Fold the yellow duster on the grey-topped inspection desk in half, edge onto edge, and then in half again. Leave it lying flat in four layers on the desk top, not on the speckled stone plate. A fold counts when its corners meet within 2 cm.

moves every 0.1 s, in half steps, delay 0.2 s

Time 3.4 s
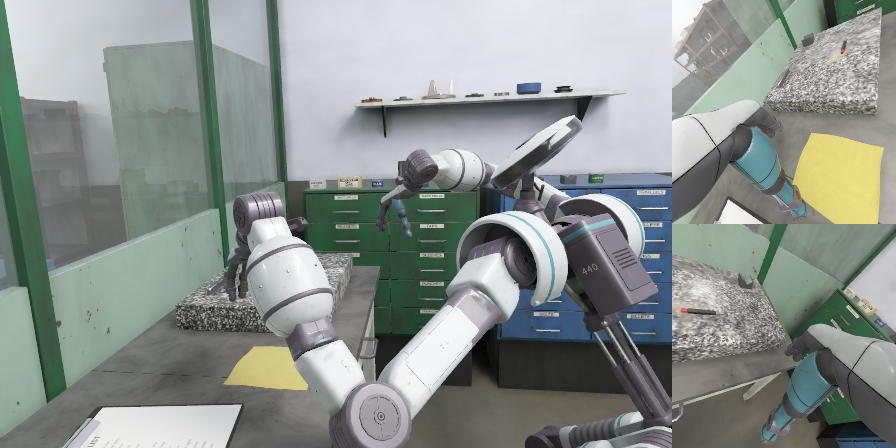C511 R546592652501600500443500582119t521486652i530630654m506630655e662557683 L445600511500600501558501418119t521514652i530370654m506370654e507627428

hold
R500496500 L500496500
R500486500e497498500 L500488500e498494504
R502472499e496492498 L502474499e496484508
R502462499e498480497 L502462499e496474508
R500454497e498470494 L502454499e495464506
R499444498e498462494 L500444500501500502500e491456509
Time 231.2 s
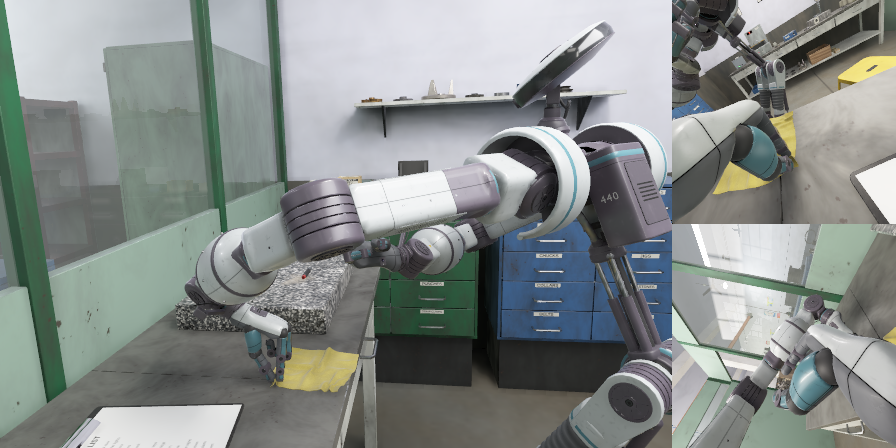C511 R509568507485453413403524504017t521532653i523584654m509555593e612597638 L459639498514599491401514501000t523454654i526435655m509444579e491541436

R449534505425508433500e478534452
R451550501427510432500e478530449
R458568496425512430500e479528446
R466582487429512428500e479528446
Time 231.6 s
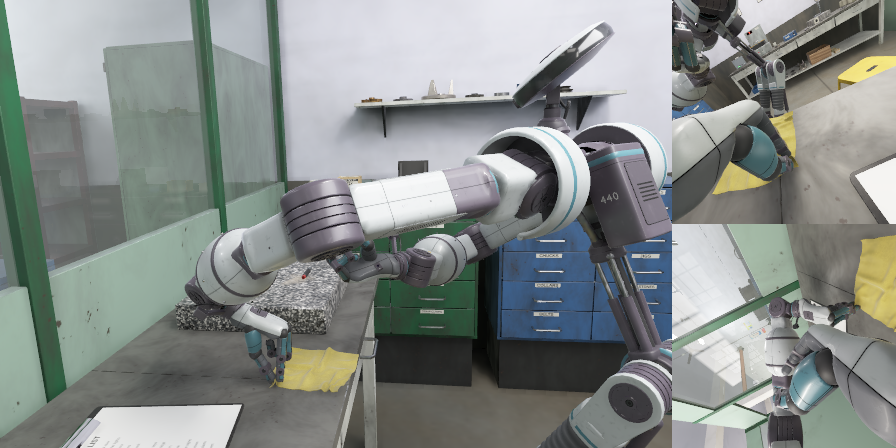C511 R497571510453429448423562485017t521532653i523584654m509555593e608604628 L459639498514599491401514501000t523454654i526435655m509444579e491541436

R478596479430512427500e480528448
R487602475435514426500e481524450
R499602474439516426500e481516452 L500498500
R506598474443516428500e481510460
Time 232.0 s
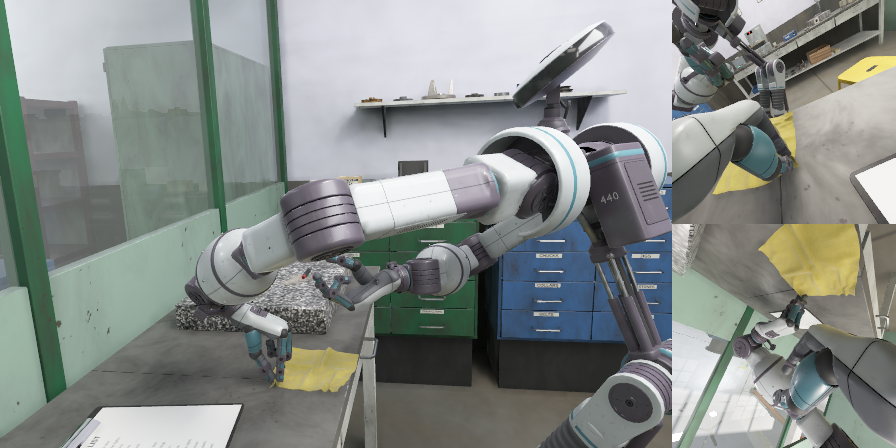C511 R489589509418445487456577454017t521532653i523584654m509555593e605611617 L459639498514599491401514501000t523454654i526435655m509444579e491541436

R509592479448516431500e479500471
R511582487452516433500e478492479
R510568497455518437500e477484489
R511554505458520442500e478478496
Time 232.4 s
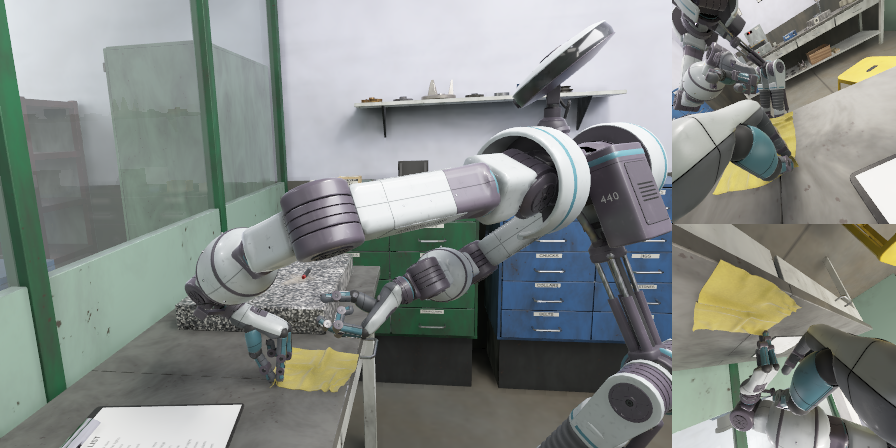C511 R489608505402484508483570430017t521532653i523584654m509555593e603613611 L459638498514599491401514501000t523454654i526435655m509444579e491541436

R508540511460520445500e476472505
R506528518463520448500e478468511
R505516521465522451500e479464515
R505506521467522455500e481462514
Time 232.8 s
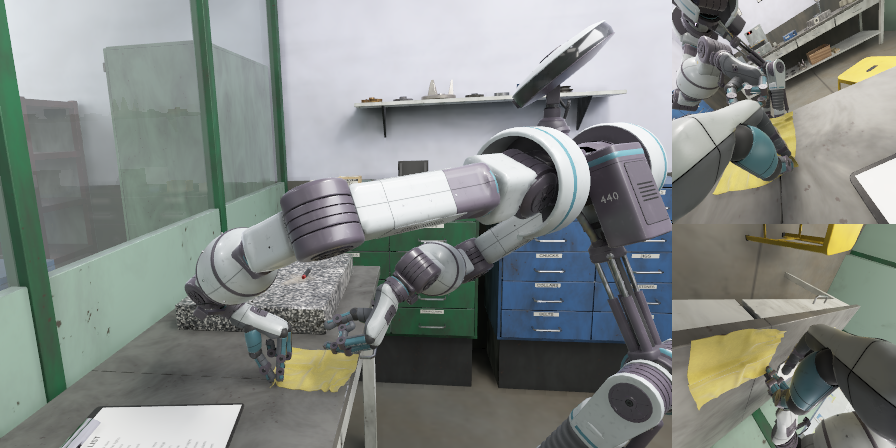C511 R492623506408535520498546411017t521532653i523584654m509555593e598608611 L459638498514599491401514501000t523454654i526435655m509444579e491541436

R506500518470520458500e482464516
R508494514471520459500e483466514
R508488511473520463500e485468513
R511484509476518466500e487470512
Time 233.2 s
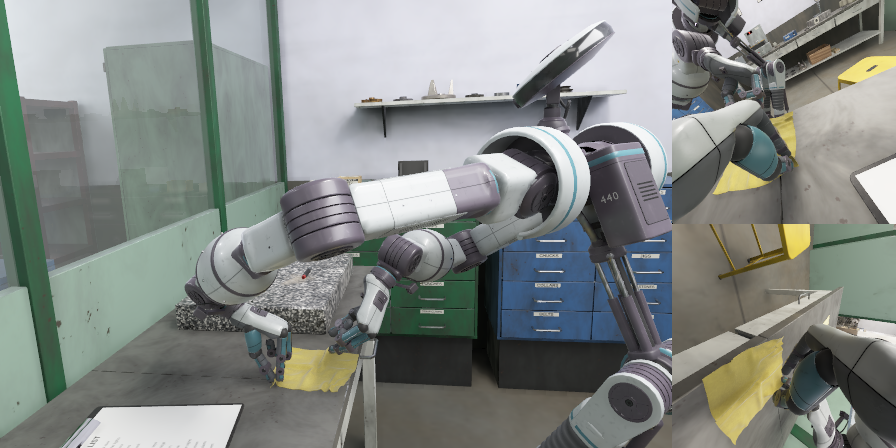C511 R494626510427565521496526404017t521532653i523584654m509555593e594600614 L459639498514599491401514501000t523454654i526435655m509444579e491541436

R510482507478516469500e488472511
R512480503481514470500e489476508
R511478502483514473500e489476508
R511480502485512476500e491480509
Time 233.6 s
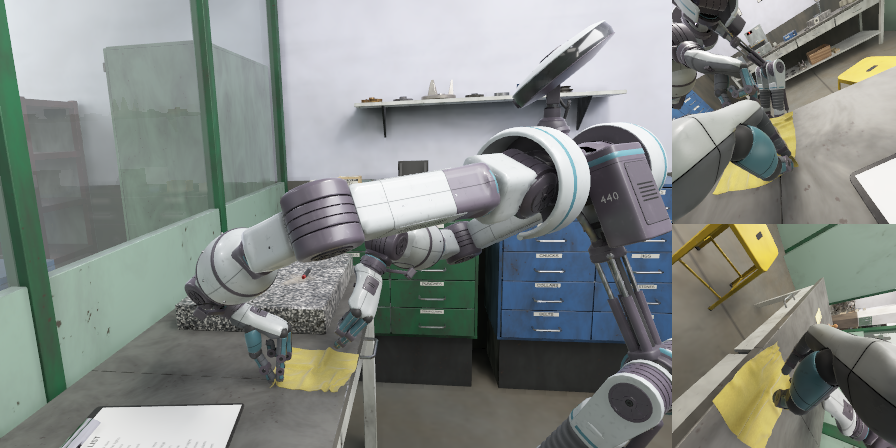C511 R497624512445582517489513401017t521532653i523584654m509555593e592596616 L459639498514599491401514501000t523454654i526435655m509444579e491541436

R508482501486510481500e493484507
R508482501487508482500e495486506
R507486500490506485500e496488505
R506488501493504490500e497490502
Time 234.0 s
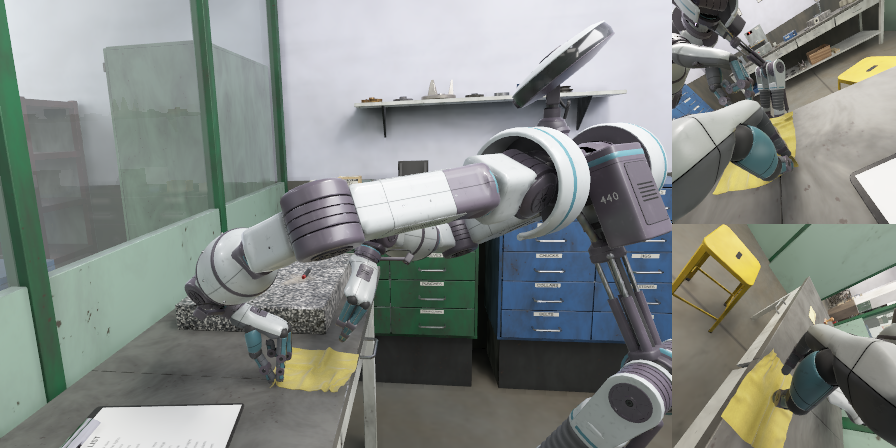C511 R500620512463592510481503402017t521532653i523584654m509555593e590591618 L459638498514599491401514501000t523454654i526435655m509444579e491541436

R503494500495504494500e498494501
hold
R500498500
hold
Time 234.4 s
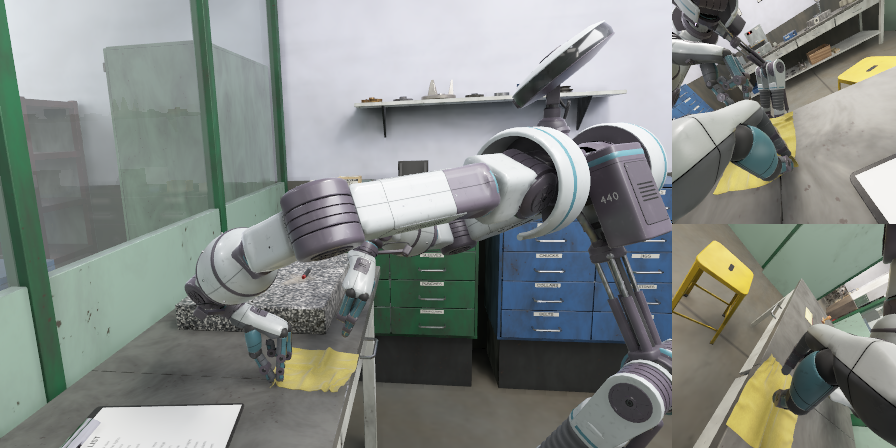C511 R501618512470595507478500402017t521532653i523584654m509555593e590590618 L459638498514599491401514501000t523454654i526435655m509444579e491541436

hold
hold
L502504499500500510500t500488496i501513495
L503508500501502519500t499497498i499502498m500501505
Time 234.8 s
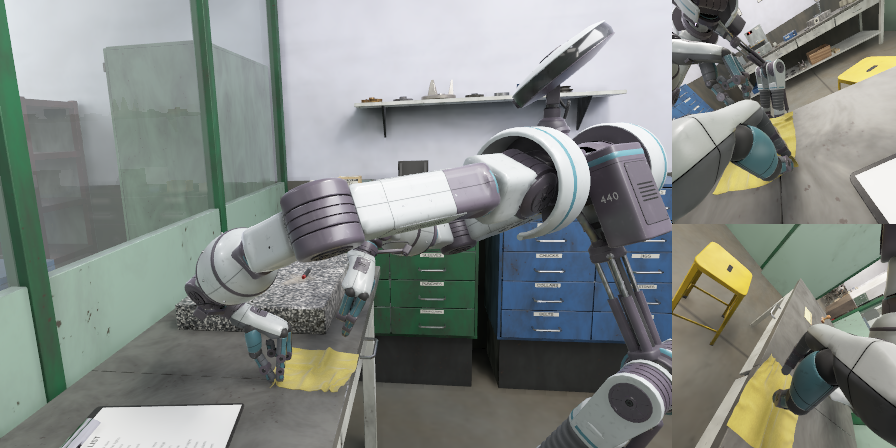C511 R501617512470595507478500402017t521532653i523584654m509555593e590590618 L459638498514599491401514501000t523454654i526435655m509444579e491541436

L503510500501502522500t499509500i497488500m500502509
L502508499500502517500t500515500i498482500m500500508
L497506500t500516501i498481500m500500508
L494504499t500512500i499489499m500500503
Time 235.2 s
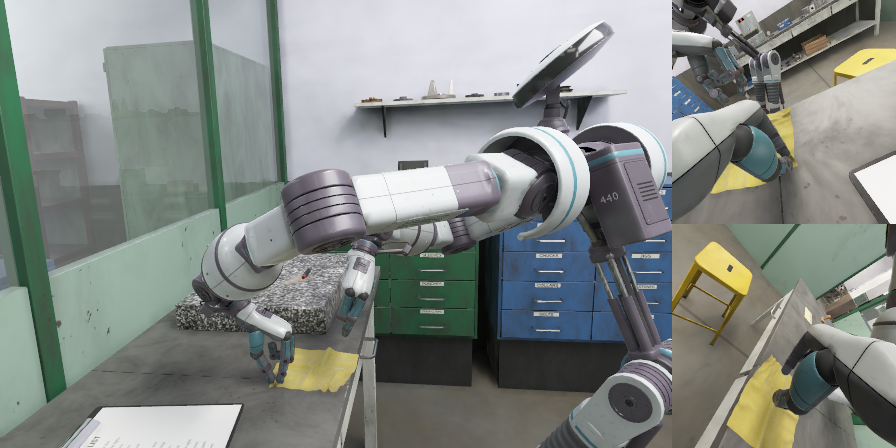C511 R501617512470595507478500402017t521532653i523584654m509555593e590590618 L459640499504600491400504502000t522454653i525433655m509446584e492536434

L492504499501500502500t500507500i499494500m500500503
L492502499t500502500m500500502
L493502500
L491504501t500498500m500500502
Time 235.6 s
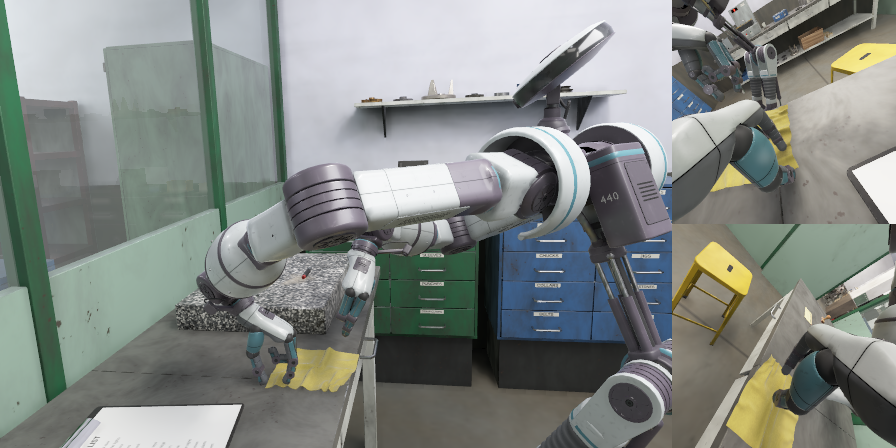C511 R501617512470595507478500402017t521532653i523584654m509555593e590590618 L457640498499600491400499502020t522470653i523414654m509445591e492535433

L491504501
L490504500t500498500i500501500
L493504500500500500500i500502500
L493502500
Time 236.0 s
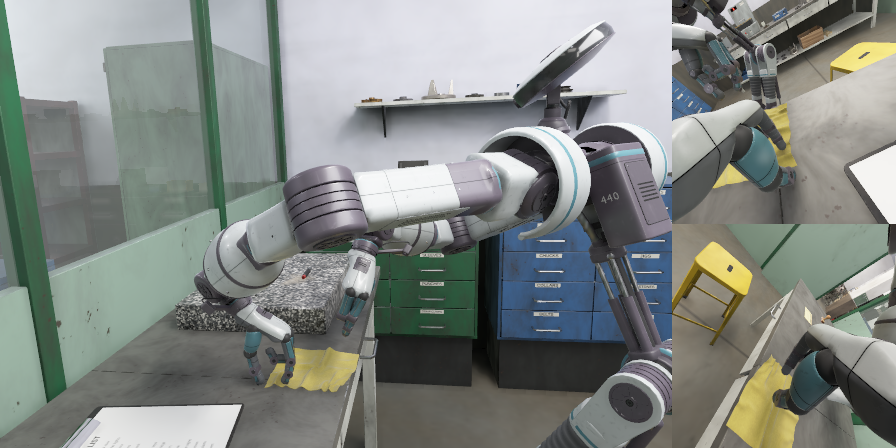C511 R501617512470595507478500402017t521532653i523584654m509555593e590590618 L456640499499600491400499503019t522469653i522413655m509446593e492536434

L497490502500496500500i500502500
L499476506500490500500i500502500
L503466510501482502500
L505464514503472500500e509476486
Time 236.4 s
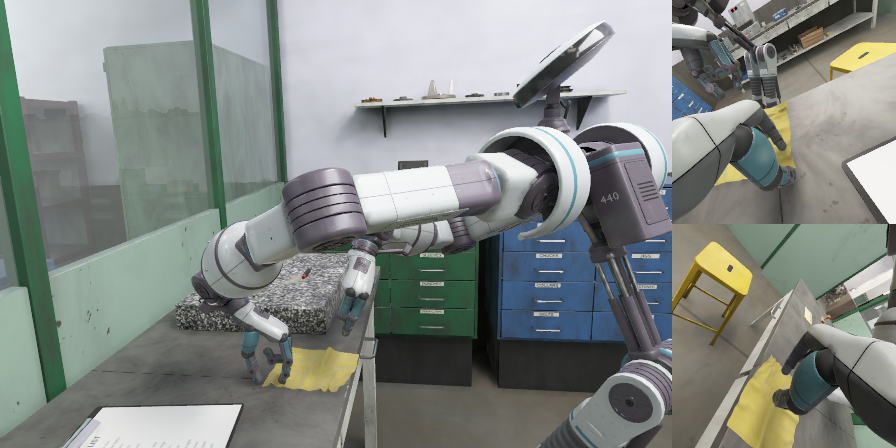C511 R501618512470595507478500402017t521532653i523584654m509555593e590590618 L455639499500600491400500501018t522468653i523415655m509446593e492535434

L506468518503466500500
R500502500 L507474520503464500500
Re498488504 L507480520503464500500
R499504498e493478507 L507482520504462499500
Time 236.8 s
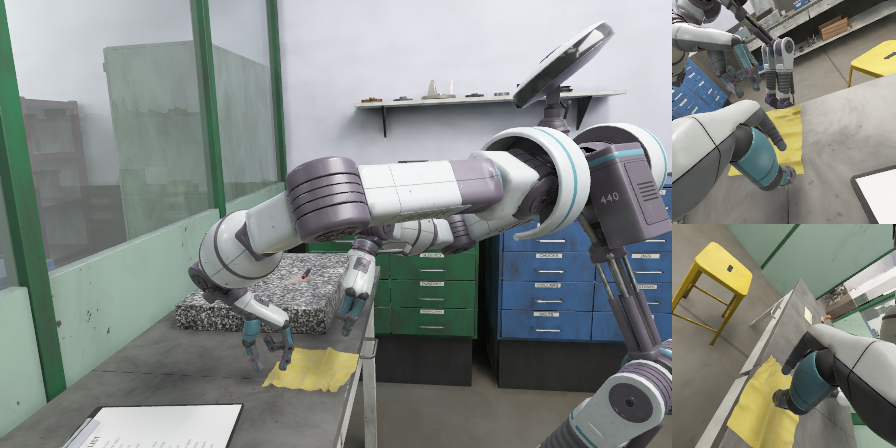C511 R501617512470595507478500402017t521532653i523584654m509555593e590590618 L456633502501600492401499484017t522468653i523416655m509446593e494532432

R498504497e491474509 L506484518503462500500
R498510497500502497500e492480506 L507486517503464500500
R497510495e494488502 L506488518504464502500
R497512495499502498500e498498497 L506490518504462502500
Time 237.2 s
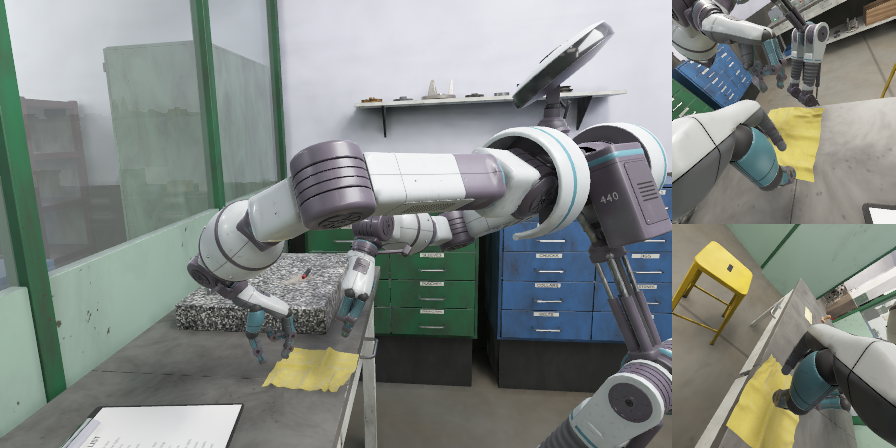C511 R501618511470595507478500402017t521532653i523584654m509555593e589587619 L457629506502600494409499459017t522468653i523416655m509446593e496526429

R497514492 L506490518504462502500
R495514494499502498500 L507490520504464502500
R495516494 L508492519504464502500
R494516495502502499500 L507494517504464502500
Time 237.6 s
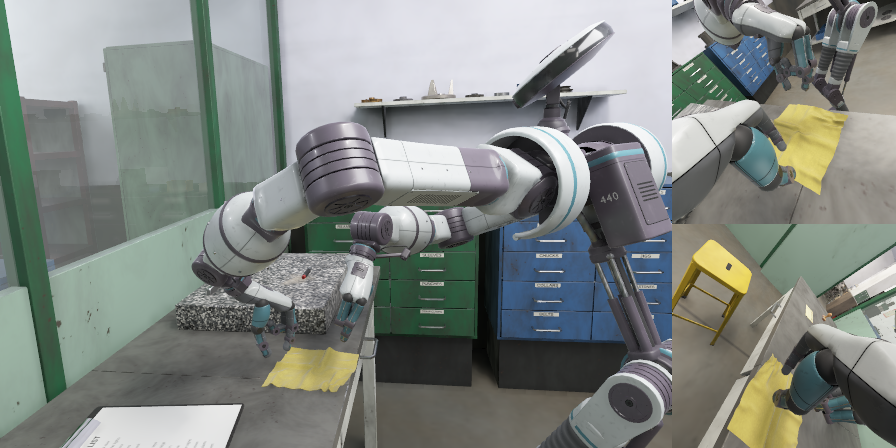C511 R500621510471595507476500403017t521532653i523584654m509555593e588586619 L459627510502600496425499434017t522468653i523416655m509446593e500518425

R495516494500502500500 L506496515502464503500
R494514492499502498500 L506496518502464503500
R495514494499502498500 L508496519502462503500
R495512494 L507496517504464502500
